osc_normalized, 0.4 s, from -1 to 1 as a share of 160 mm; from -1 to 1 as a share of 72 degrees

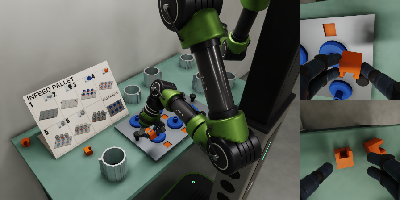R 410 -577 62, -22 1 -98, -98 2 22, 49, tips 0 -34 146, 12 33 147, -12 33 147. L 218 204 118, 11 -22 -97, 22 96 -19, 25, tips 0 21 145, 12 -20 146, -12 -21 146. Base. Camera -265 731 864, 53 -57 -62, -73 -68 0

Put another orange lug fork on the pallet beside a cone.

[-0.004, 0.003, 0.004, 0.000, 0.000, 0.000, 0.22, 0.000, 0.000, 0.000, 0.000, 0.000, 0.000, 0.000, 0.000, 0.000, -0.116, -0.241, -0.150, -0.021, -0.018, 0.096, 0.83, 0.000, 0.000, 0.000, 0.000, 0.000, 0.000, 0.000, 0.000, 0.000, 0.000, 0.000, 0.000]
